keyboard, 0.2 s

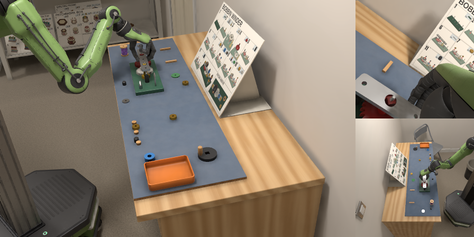R -185 691 1500, 1 100 -1, 98 -1 18, 26, tips 15 25 124, 23 66 125, 7 66 125, -10 44 56. Base. Camera 780, -4 55 83, 100 6 0

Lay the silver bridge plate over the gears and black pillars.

> f4 i1 e1 x15
